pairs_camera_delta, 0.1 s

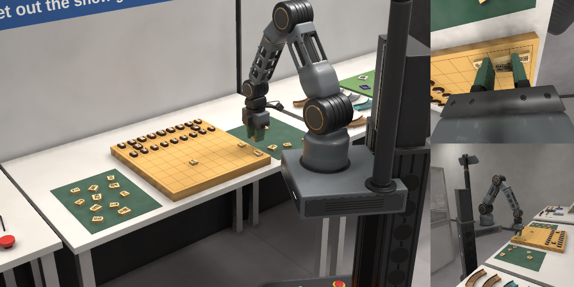R 148 -28 2068, 4 90 44, 59 34 -73, 32. Base. Camera 968, -3 -90 -44

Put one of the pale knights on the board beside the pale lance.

position x=-21 y=+26 z=-41 rotation rx=-0.3 ry=-0.1 rz=+0.2 grip=-7 | base forward=+0 left=+0 turn_left=+0.0
